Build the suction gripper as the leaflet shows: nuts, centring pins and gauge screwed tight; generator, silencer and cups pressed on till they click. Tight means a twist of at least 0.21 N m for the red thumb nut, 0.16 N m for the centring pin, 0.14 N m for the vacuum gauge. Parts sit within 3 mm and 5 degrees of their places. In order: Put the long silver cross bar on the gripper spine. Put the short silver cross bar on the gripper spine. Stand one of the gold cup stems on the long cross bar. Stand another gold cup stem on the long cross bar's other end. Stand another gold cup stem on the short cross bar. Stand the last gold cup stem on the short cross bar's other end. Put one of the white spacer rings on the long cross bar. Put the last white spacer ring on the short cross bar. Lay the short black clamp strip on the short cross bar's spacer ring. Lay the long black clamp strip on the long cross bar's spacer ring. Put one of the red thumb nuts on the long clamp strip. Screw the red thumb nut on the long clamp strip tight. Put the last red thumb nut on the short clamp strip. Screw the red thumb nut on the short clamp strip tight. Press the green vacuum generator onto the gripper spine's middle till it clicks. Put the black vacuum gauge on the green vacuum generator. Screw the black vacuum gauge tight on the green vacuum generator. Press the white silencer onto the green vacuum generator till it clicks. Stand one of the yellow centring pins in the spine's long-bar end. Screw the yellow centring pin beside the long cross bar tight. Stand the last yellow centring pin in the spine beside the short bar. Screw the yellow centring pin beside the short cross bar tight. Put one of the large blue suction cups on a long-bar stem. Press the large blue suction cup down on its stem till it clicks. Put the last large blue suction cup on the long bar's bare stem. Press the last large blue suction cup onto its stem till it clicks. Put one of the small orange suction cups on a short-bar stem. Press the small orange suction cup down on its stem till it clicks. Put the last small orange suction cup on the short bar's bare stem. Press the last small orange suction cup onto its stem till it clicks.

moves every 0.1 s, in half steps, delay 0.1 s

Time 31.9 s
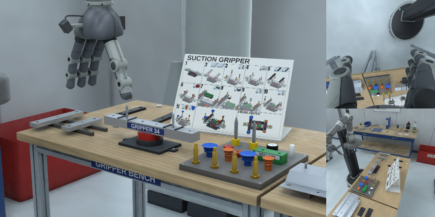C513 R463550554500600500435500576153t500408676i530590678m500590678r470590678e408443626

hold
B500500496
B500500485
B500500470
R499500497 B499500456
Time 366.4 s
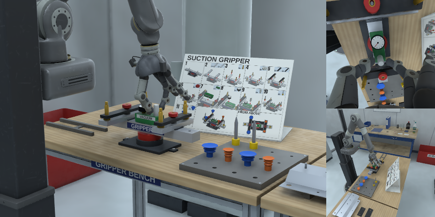C513 R491593684509599506574489567030t500472676i530622660m500525678r470617664e452436649

Rr500505496
R500486500t500502499i500503498m500497499r500506494
R500464500t500508498i500500499m500487496r500502498
R521450497t500503499i500502498m500495499r500504497
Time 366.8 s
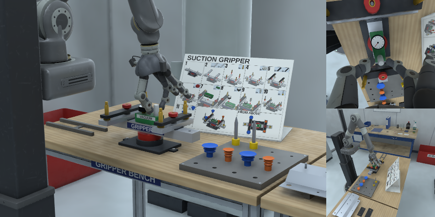C513 R491591684509599506574490567028t500473675i530623659m500524677r470621661e450434647

R559450493t500510497i500496503m500485495r500501499
R596462491498500504500t500498501i500503498m500506502r500505496
R614478489m500507503r500503497
R620492487498500504500t500495502
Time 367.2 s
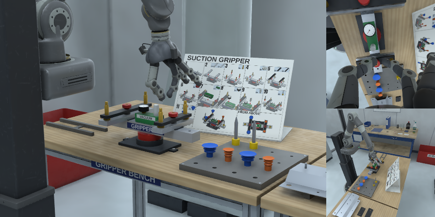C513 R506581682508600505574491567014t500479674i530623659m500516675r470622659e456434642

R618498486498500504500
R620504487498500504500
R620510487498500504500m500501500
R615518487
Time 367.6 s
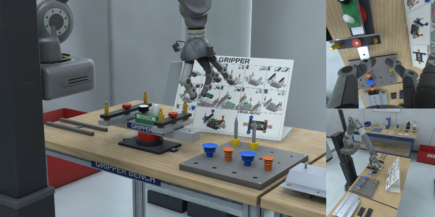C513 R533581679504600504574494567025t500475675i530625657m500523678r470624657e472443642

R607528490500500500500
R587536491500500500500
R556542494498500499500
R528538498
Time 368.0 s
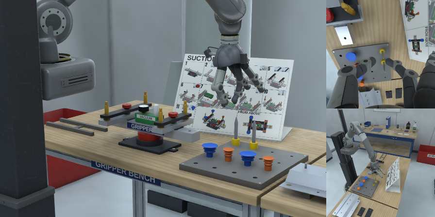C513 R555588677502600503574497567026t500475676i530625657m500524678r470624657e486456644

R509524500501500498500
R502512501
hold
hold
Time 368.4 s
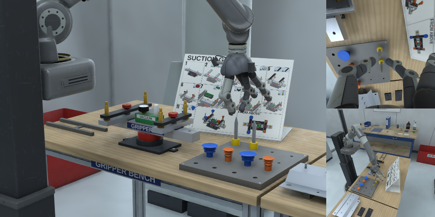C513 R557593677502600502574497567026t500475676i530625657m500524678r470624657e488458645

hold
hold
hold
R500516500
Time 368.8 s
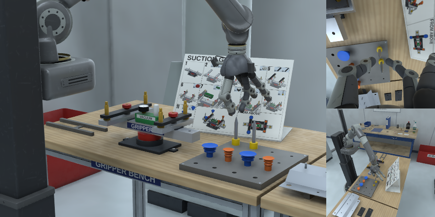C513 R557593677503600503574496567026t500475676i530625657m500524678r470624657e488458645

R499534502
R501548503
R500552500
R498542499
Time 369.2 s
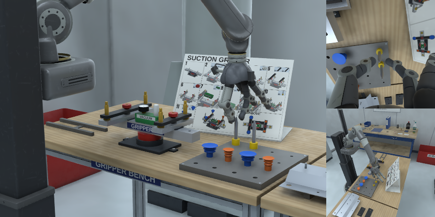C513 R557603677502600502574497567026t500475676i530625657m500524678r470624657e491464647

R500528500
R500514500
hold
hold
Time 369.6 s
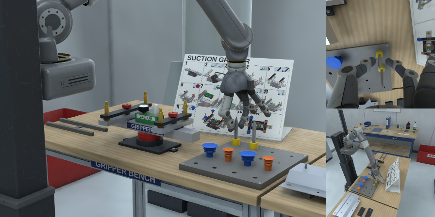C513 R557607677503600502574497567026t500475676i530625657m500524678r470624657e493466647

hold
hold
Rt500504501m500495500
hold
Rt500505500m500494500
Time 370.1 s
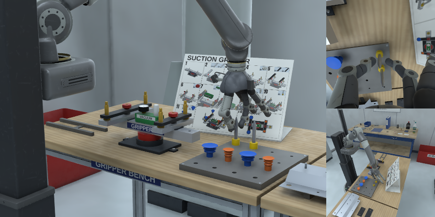C513 R557606677503600503574496567021t500477676i530625657m500521678r470624657e493466647

Rt500506500m500494500
Rt500506500m500494500
Rt500506500m500494500
Rt500506500m500494500
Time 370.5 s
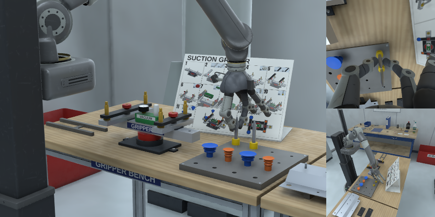C513 R557606677503600503574496567010t500482676i530625657m500515679r470624657e493466647

Rt500503499m500495498
Rt500508496i500497503m500487494r500495505
Rt500513493i500493506m500479489r500493506
Rt500514493i500491508m500478489r500493506
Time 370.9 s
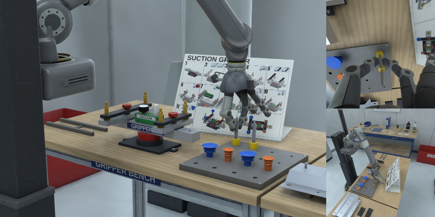C513 R557607677503600502574496567006t500484676i530622659m500513678r470622660e493466647

Rt500515494i500492507m500478490r500490508
Ri500492506r500493505
Rt500514494i500492506r500495503
Ri500494504r500497502
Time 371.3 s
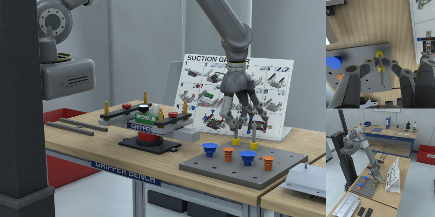C513 R557607677503600503574496567006t500484676i530609669m500513678r470606671e493466647

R500486500500498500500
R500464500500494500500
R496434500500484500500i500497501
R488408501497466501500i500496502
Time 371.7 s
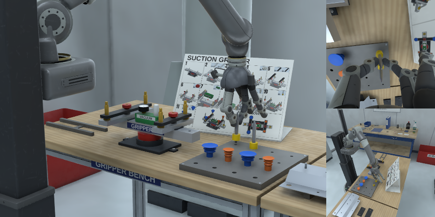C513 R557599677503600503570496572006t500484676i530607670m500513678r470605672e490461645

R479394507497452501500i500495503
R462390515497448501500i500493503
R446402520496450503500
R432420525498452504500
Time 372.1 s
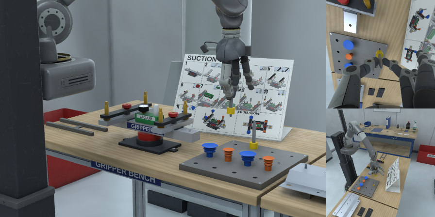C513 R549575680502600502538497592006t500484676i530599674m500513678r470605672e479447639

R424440528498448504500i500495502
R422458529496436503500
R413472533498430504500
R398480537498432504500
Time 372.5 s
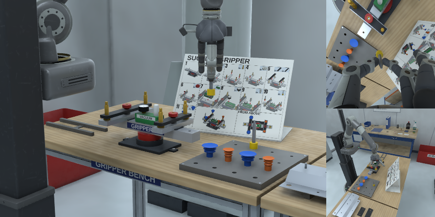C513 R528565687500600501485499599006t500484676i530595676m500513678r470605672e469438635

R388488539499436502500
R384496542501444503500
R384500542500448504500
R387500541498450504500
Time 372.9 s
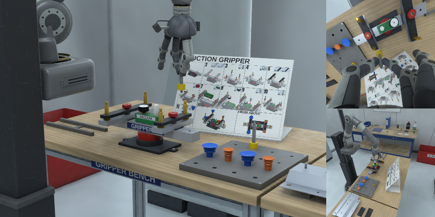C513 R506564695498600501449498586006t500484676i530595676m500513678r470605672e460433634

R387500541499448502500
R384500542501444503500
R390506538503438504500
R401512534503432504500
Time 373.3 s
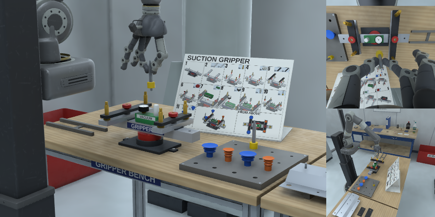C513 R480564704497600500417498555006t500484676i530595676m500513678r470606672e453431636

R412518531503436504500
R421524530503446504500
R425538526501454503500
R428560525501458503500
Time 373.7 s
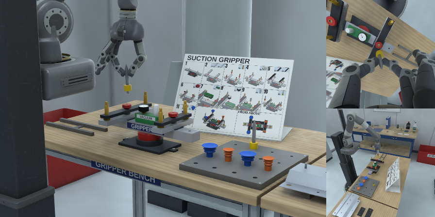C513 R460572711495600499401495510006t500484676i530595676m500513678r470606672e453433641

R440570522503464504500
R465564512503470504500
R485548504502478501500
R498530499502488501500
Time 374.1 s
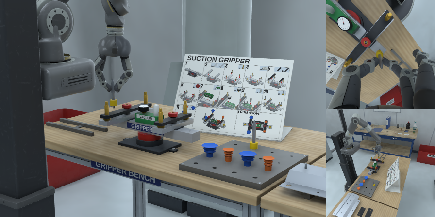C513 R453584714494600499401494490006t500484676i530595676m500513678r470606672e458440651

R500514500502494501500
R500504500
hold
hold
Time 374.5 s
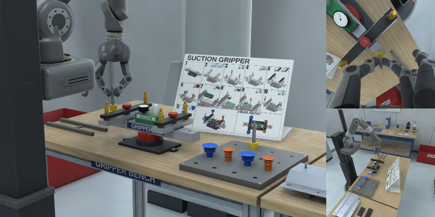C513 R453586714494600499401494487006t500484676i530595676m500513678r470606672e459441652

hold
hold
R503504499499500502500
R503508499500500504500
R503510499
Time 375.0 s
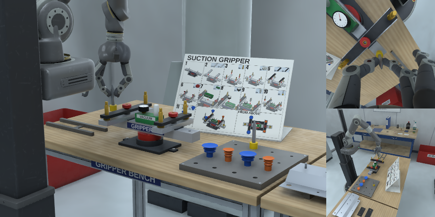C513 R453587714492600499401492487006t500484676i530595676m500513678r470606672e460442652

R501510498
R498508499
R500506500
R502504501
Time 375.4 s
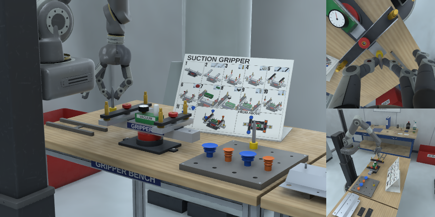C513 R453589714492600499401492487006t500484676i530595676m500513678r470606672e461443653

hold
hold
R500504500
R500508500
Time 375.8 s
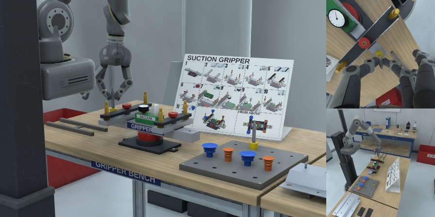C513 R453590714492600499401492487006t500484676i530595676m500513678r470606672e461443654

hold
hold
hold
R500502500500546500500
R498502499500590500500
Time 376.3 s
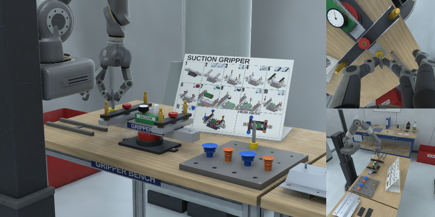C513 R453590714492600500401492492006t500485675i530595676m500513678r470606672e460443654

R498502499500604500500
R498502499500606500500
R498502499500604500500
R498502499500604500500
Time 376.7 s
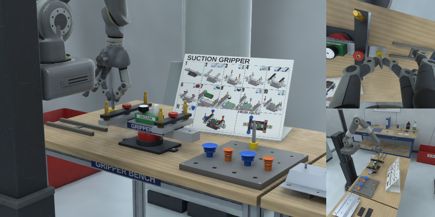C513 R453590714494600506426492566006t500485675i530595676m500513678r470606672e451439655

R498500499500604500500
R498502499500604500500
R498502499500604500500
R500500500500604500500
